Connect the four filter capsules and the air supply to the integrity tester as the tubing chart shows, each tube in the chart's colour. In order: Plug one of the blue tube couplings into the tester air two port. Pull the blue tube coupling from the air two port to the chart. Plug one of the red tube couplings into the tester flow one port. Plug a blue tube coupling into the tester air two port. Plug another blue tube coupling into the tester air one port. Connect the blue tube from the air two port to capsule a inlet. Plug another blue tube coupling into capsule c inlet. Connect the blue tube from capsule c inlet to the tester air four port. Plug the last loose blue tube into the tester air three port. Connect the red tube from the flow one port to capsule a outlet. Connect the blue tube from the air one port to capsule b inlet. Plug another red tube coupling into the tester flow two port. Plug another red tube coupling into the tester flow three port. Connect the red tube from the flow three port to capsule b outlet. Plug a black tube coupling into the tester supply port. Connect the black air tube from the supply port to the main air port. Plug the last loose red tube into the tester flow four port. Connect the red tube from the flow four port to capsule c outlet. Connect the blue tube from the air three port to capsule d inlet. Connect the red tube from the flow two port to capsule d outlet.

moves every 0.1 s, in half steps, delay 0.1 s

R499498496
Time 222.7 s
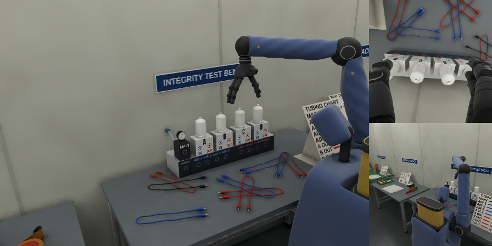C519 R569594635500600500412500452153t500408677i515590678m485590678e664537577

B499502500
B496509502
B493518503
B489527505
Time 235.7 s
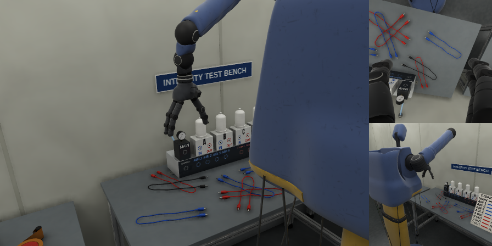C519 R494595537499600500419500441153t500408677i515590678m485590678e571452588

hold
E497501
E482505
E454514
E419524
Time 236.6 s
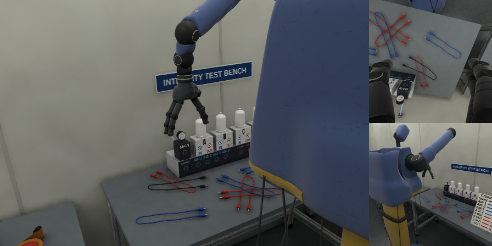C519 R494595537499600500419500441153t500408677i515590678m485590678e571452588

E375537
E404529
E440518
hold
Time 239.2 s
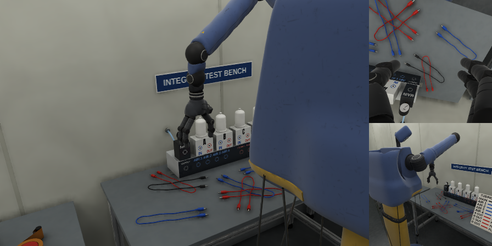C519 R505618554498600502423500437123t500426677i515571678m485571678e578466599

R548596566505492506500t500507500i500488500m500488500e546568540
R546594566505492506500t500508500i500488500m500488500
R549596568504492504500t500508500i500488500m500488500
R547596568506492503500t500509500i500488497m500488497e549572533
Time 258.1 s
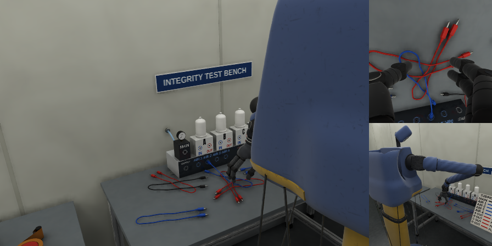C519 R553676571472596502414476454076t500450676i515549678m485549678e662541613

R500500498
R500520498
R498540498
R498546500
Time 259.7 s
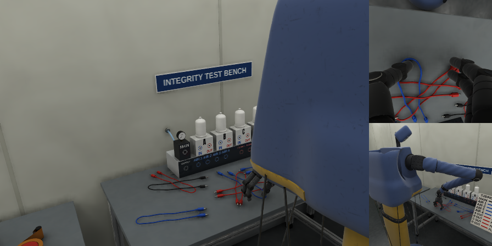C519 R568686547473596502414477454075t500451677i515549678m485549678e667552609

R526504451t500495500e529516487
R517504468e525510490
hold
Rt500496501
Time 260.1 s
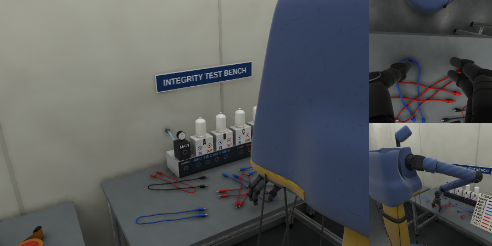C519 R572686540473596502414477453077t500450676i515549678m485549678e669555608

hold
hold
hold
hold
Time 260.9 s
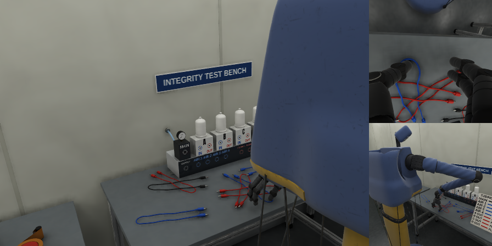C519 R572686540473596502414477453077t500450677i515549678m485549678e669555608

hold
R498492500t500506493i500492491m500492491
R495468511498498500500t500511487i500488485m500488485
R484456544500496498500t500512485i500487483m500487483
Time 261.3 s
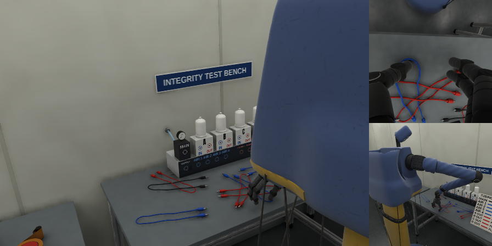C519 R572683541473596501415477453063t500456671i515541671m485540670e669553608

R470466587503492492500t500512488i500489490m500489490e478442520
R461480618507488487500t500508493i500489495m500489495e458438526
R456484629509486485500i500490499m500490499e452444525
R456486629509486485500t500503499i500494499m500495499e454454520
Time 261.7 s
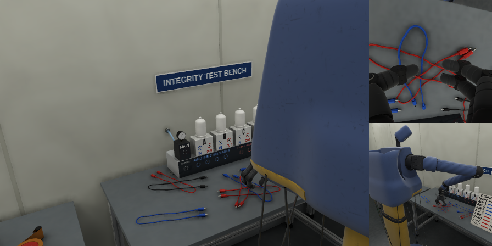C519 R565679563480598503417485446037t500468658i515527660m485527660e663542613

R458484631511486487500t500503500i500495500m500496500e454454518
R461484622511488487500t500506501
R463484614509488487500t500504500i500499500m500499500
R467488594509490489500t500509497i500495498m500495498
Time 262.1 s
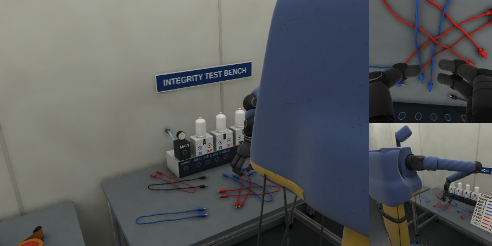C519 R558676586487599507421494438029t500472659i515523660m485524660e655535616

R476492569507492493500t500500499i500499500m500499500e471484507
R486494540506496495500t500505498i500494498m500494498
R494494517t500499502i500502501m500501501
hold
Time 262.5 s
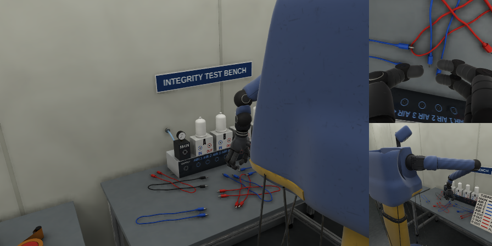C519 R554676599491599510425500434021t500477657i515519659m485520659e648531617

hold
hold
hold
hold
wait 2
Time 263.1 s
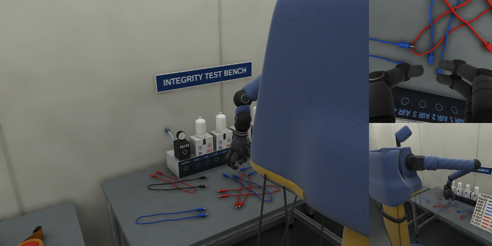C519 R553675600491599511424500435024t500476659i515522660m485522660e648531617

hold
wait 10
R470498505
R441498514
R431498517500498500500
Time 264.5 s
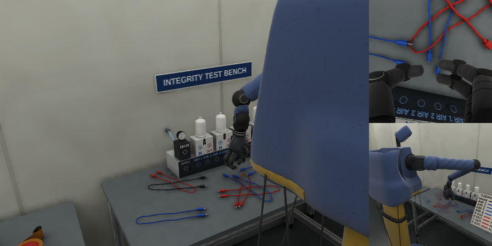C519 R550675601491599511424500434024t500476659i515522660m485522660e646532617

R445498513e452502503
R469496507
hold
hold
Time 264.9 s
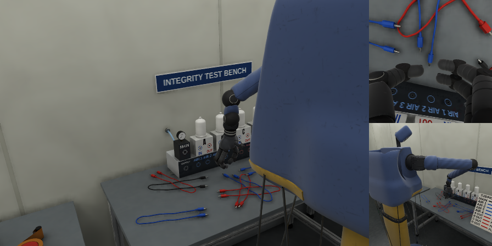C519 R540676603491599510425500434024t500476659i515522660m485522660e636532618

hold
hold
hold
hold
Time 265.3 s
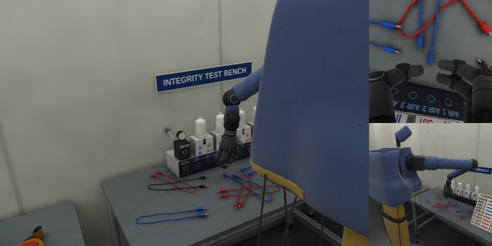C519 R540675603491599510425500434024t500476659i515522660m485522660e636532618

hold
hold
hold
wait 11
R495526494500502500500
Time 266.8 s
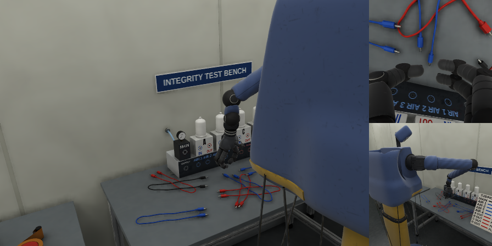C519 R540675603491599510425500434024t500476659i515522660m485522660e636532618

R493554493500504500500
R495570490500506500500
R493562493e479538494
R491546489502502500500e477532494
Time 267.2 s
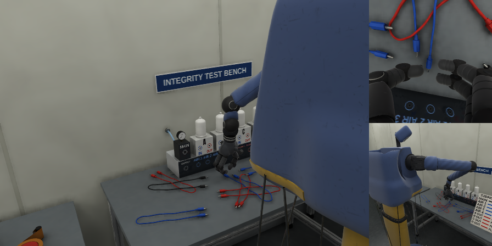C519 R539685603492599510423500436024t500476659i515522660m485522660e633539617

R487526485e482522496
R488516483
R489508489
hold
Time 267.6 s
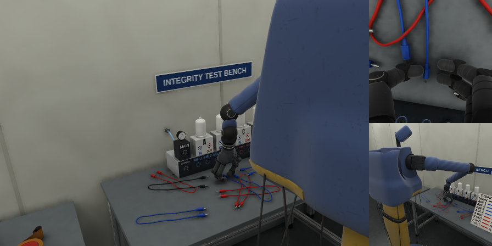C519 R537693600492599511423501437024t500476659i515522660m485522660e628543616

R498500496
hold
hold
Ri500501501
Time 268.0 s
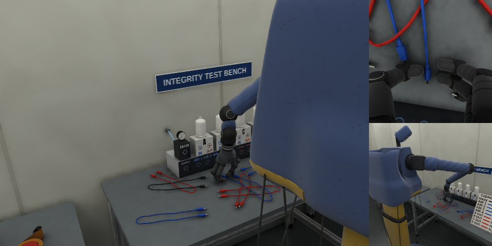C519 R536693600492599511423500437024t500476659i515522659m485522660e628544616

hold
Rt500504500i500498501m500497500
Rt500506500i500496501m500495501
hold
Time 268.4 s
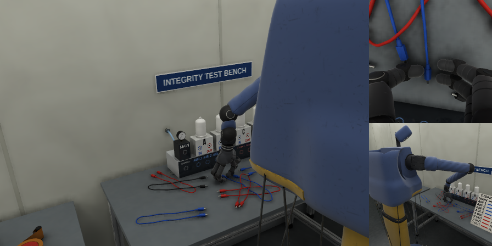C519 R536693600492599511423500437021t500478659i515521660m485521660e628544616

Rt500504500i500495500m500495500
Rt500503500i500495501m500494500
Rt500503500m500494500
Rt500498500i500496501m500500499
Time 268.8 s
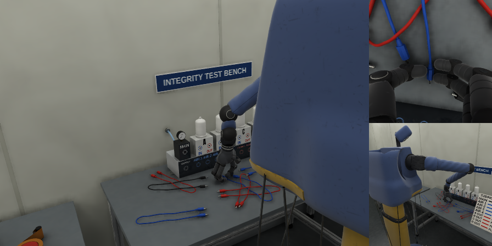C519 R536693600492599511423500437010t500482659i515515660m485515661e628544616

Ri500495500m500501499
Ri500495500
Ri500495500
Rt500504498i500499499m500498499
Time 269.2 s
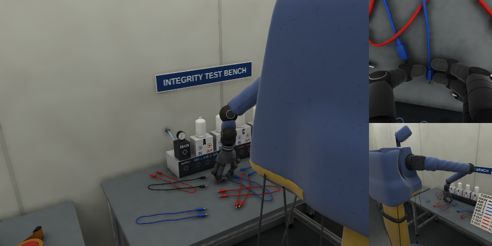C519 R536693600492599511423500437010t500480659i515510660m485515660e628544616

Rt500512494i500495497m500492496
Rt500518490i500490494m500486493
Rt500518489i500487492m500485492
Rt500514493i500489494m500488494
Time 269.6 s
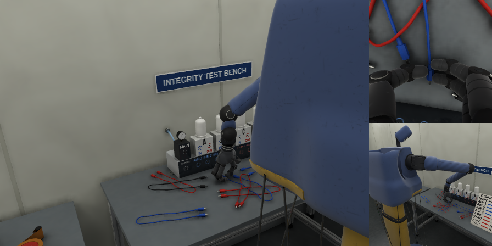C519 R537693600492599511423501437005t500484657i515509659m485514660e628544616

Rt500512494i500490495
Rt500513493m500488494
hold
hold
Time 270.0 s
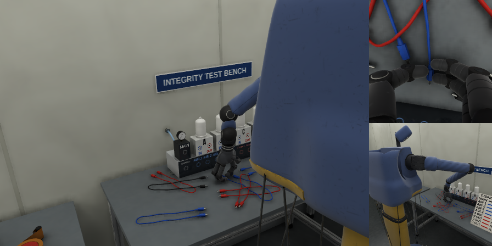C519 R537693600492599511423500437005t500485658i515509659m485514660e628544616

hold
hold
hold
R500498498
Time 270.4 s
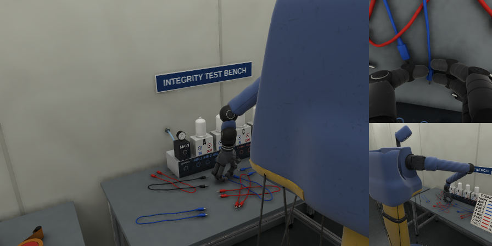C519 R537693600492599511423500437005t500485658i515509659m485514660e628544616

R500494498
R502474498
R504448496
R509416493e527450509
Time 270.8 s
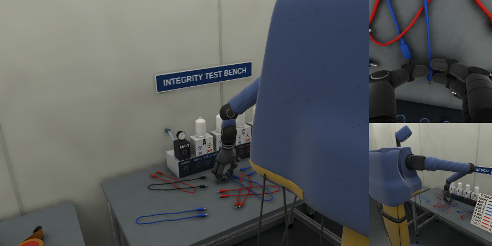C519 R537690600492599511423500437005t500485658i515510660m485514660e628543616

R515396491t500514492i500488493m500487493e533436511
R521384490e539432508
R525386488t500516491i500486493m500485493e541432506
R523384488t500517489i500485491m500484491e543434504
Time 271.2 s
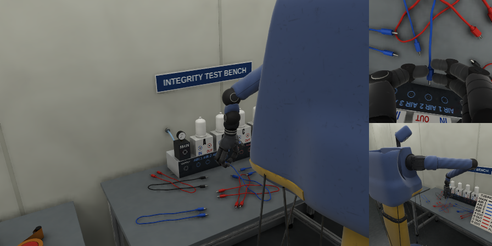C519 R541669598491599511423500436005t500485658i515510660m485514660e635531618

R523386486t500518489i500484491m500483491e542438502
R523382486500500500500t500519488e548436499
R523384484500500504500
R523384484501500514500e585446488
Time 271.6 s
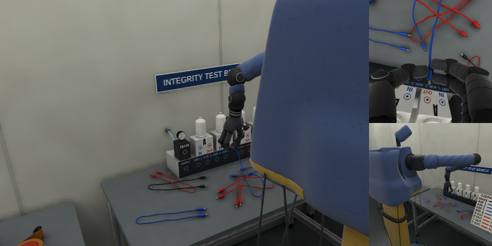C519 R546645596489599512423499436004t500485658i515509660m485514660e645517618

R523386484504500522500e609458480
R520384482505500528500e630466470
R518382482505500532500e637476461
R518386482505500534500e640490453
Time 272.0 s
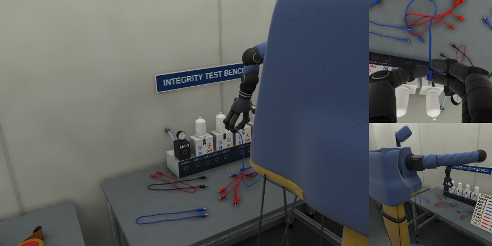C519 R550622593473595515424488436004t500485659i515509660m485514660e666507615

R516386482505500534500e641498444
R516392482505498532500e637500439
R514400483503498530500e627506436
R511418485502500526500e605508442
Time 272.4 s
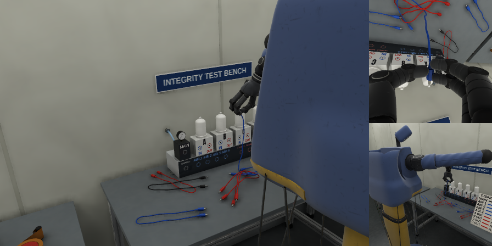C519 R553599590452586519428474435004t500485659i515509660m485514660e692504605

R507442489502500518500e578514454
R501468494501498510500e546510472
hold
hold
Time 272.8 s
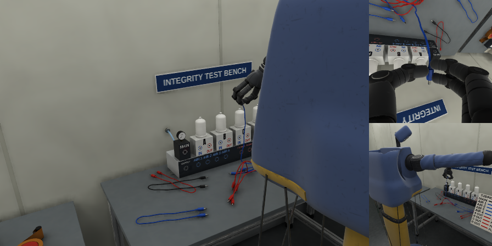C519 R555589589443580519432467435004t500485659i515509660m485514660e706505597

hold
hold
hold
R499496494
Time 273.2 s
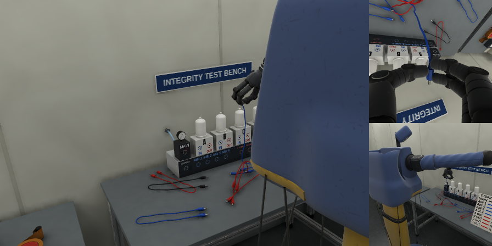C519 R555589589443580519432467435004t500485659i515509660m485514660e707505597

hold
hold
hold
hold
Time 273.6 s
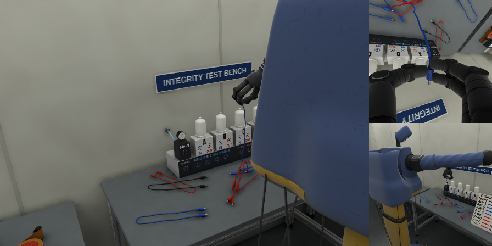C519 R555589589443580519432467435004t500485659i515509660m485514660e707505597

R499496494
hold
R500494496496500502500
R498486498479494510500
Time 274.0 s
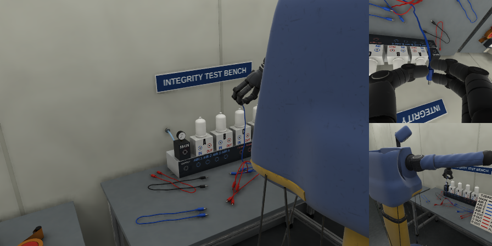C519 R555589588443580519432467435004t500485659i515509660m485514660e707505597

R498472500463490518500
R500458500468490521500
R498450496484494520500
R495448494494498519500
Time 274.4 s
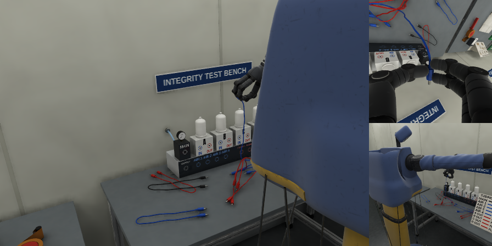C519 R554583588434575501440447440004t500485659i515509660m485514660e717508590

R491448493496500516500
R493450493496500516500
R493452493496498516500
R495456494496498516500
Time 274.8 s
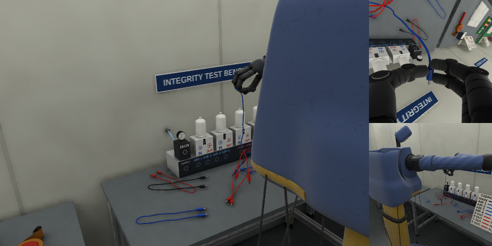C519 R553573587425567498447439441004t500485659i515509660m485514660e723510585

R498462496497500512500
R498476496499500508500
hold
hold
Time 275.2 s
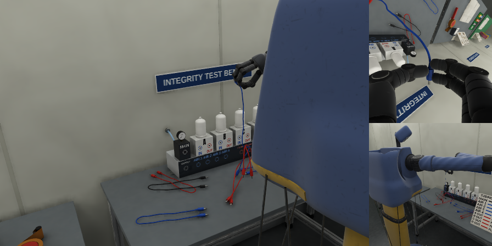C519 R552566587421561497452434442004t500485659i515509660m485514660e727511581

hold
hold
hold
hold
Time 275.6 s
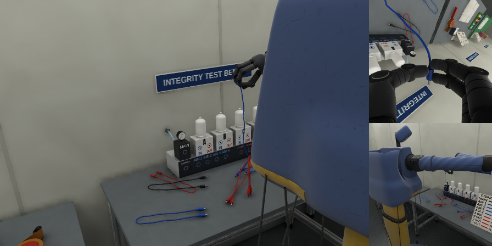C519 R552567587421561497452434442004t500485659i515509660m485514660e727511581

hold
hold
hold
hold
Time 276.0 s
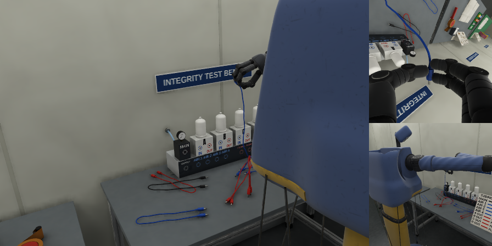C519 R552567587421561497452434442004t500485659i515509660m485514660e728511581

R497494494
R487484489496500504500
R472472483493498507500
R464464479493496509500e487488509
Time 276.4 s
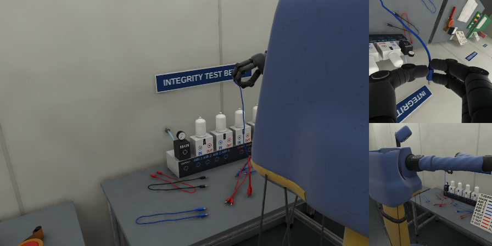C519 R550565586419559496453432443004t500485659i515509660m485514660e727511581

R460458480491496511500
R462456479491498513500
R466458479491498513500
R470452481491498515500
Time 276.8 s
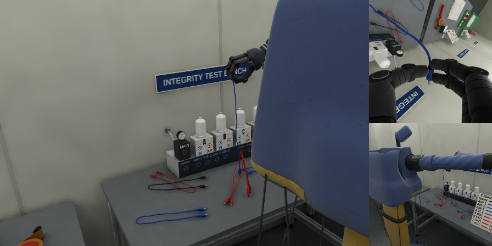C519 R542557582415553490460426447004t500485659i515509660m485513660e723508585

R472450483492496517500
R472450485492496517500
R475448486491498515500
R477446486491498515500
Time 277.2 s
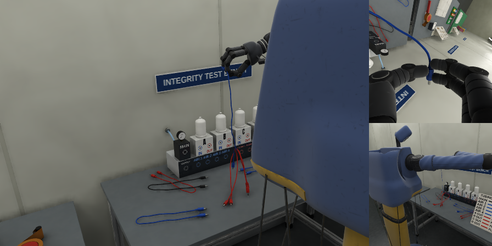C519 R536547580411543486469419451004t500485659i515509660m485513660e721508586

R479446486492498517500
R483452488493498513500
R487458491495498509500
R491474495
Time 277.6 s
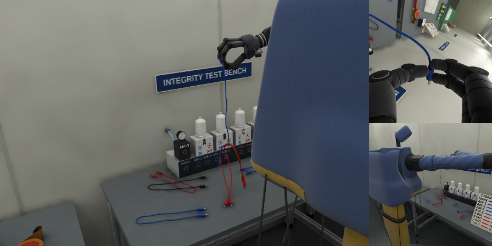C519 R532536578407534482477414455004t500485659i515509660m485513660e720508587

hold
hold
hold
hold
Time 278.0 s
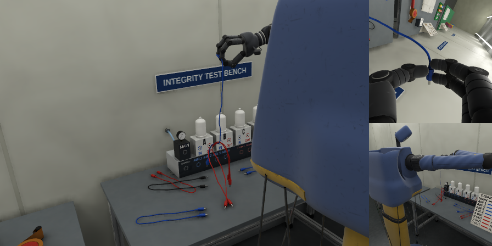C519 R531534578407532482478413456004t500485659i515509660m485513660e720508588

hold
Ri500484490m500482490
hold
hold
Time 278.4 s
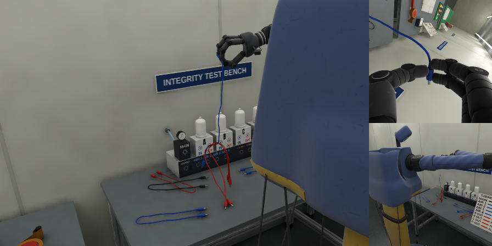C519 R531534578407532482479413456004t500485659i515509660m485513660e720508588

hold
hold
hold
hold
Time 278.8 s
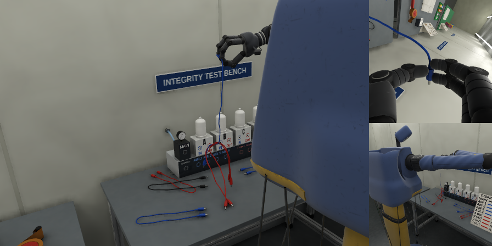C519 R531534578407532482479413456004t500485659i515508660m485513660e720508588

hold
hold
hold
hold
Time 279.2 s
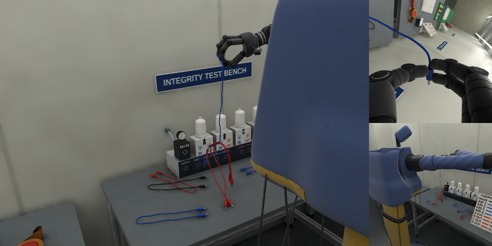C519 R531534578407532482479413456004t500485659i515508660m485513660e720508588

hold
hold
hold
hold
